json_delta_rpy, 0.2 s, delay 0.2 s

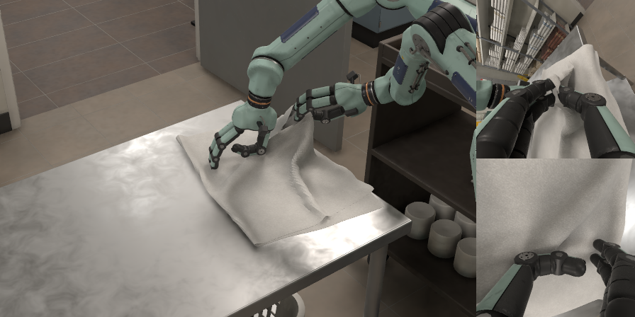R 754 -206 3, 20 7 -98, 92 34 21, 29, tips 0 27 129, 15 79 178, -15 79 178. L 613 -297 111, 89 -11 -44, -44 -44 -78, 0, tips 0 6 177, 15 -6 179, -15 -5 179. Camera 483 1478 1191, 14 -81 -57, -99 -17 0

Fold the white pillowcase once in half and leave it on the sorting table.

{"right": {"position": {"x": 2.4, "y": 2.2, "z": -0.8}, "grip": 0.18, "thumb": {"thumb_x": 0.0, "thumb_y": 0.8, "thumb_z": 3.4}}, "left": {"position": {"x": 1.7, "y": 1.0, "z": -2.1}, "rotation": {"roll": -0.4, "pitch": 0.3, "yaw": 0.0}}}
